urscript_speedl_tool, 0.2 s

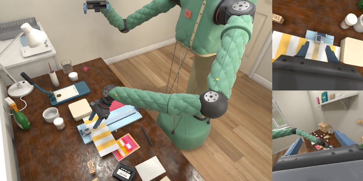R -216 392 1067, 14 7 -99, -99 0 -14, 110. L -243 863 670, -52 80 -31, -52 0 86, 56. Camera 944, 0 68 73, 100 0 0

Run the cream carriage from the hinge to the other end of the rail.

speedl(in_tool([0.000, 0.000, 0.000, 0.00, 0.00, 0.00]), a=5) # right
rq_move(0) # right
speedl(in_tool([0.073, -0.007, 0.052, 0.00, 0.00, 0.00]), a=5) # left
rq_move(125) # left
